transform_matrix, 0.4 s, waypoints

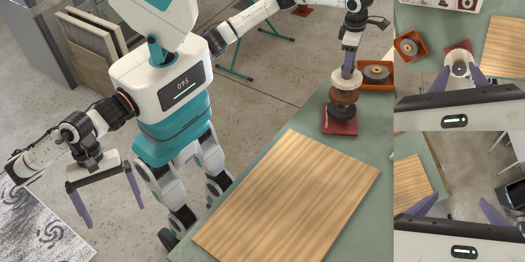R 367 -443 339, 31 -14 -94, -42 -91 0, 128. L 475 476 268, 0 0 -100, 35 -94 0, 60. Camera 982 -548 1166, -57 39 -72, 68 72 -15
right matrix: 0.853 -0.420 0.310 0.367 -0.395 -0.908 -0.143 -0.443 0.342 -0.001 -0.940 0.339; gripper: 0.128
left matrix: 0.938 0.346 0.002 0.475 0.346 -0.938 0.003 0.476 0.003 -0.002 -1.000 0.268; gripper: 0.060

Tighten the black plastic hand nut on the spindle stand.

right matrix: 0.856 -0.415 0.308 0.367 -0.391 -0.910 -0.138 -0.442 0.337 -0.002 -0.941 0.340
left matrix: 0.381 0.925 0.001 0.475 0.925 -0.381 0.005 0.477 0.005 -0.001 -1.000 0.268
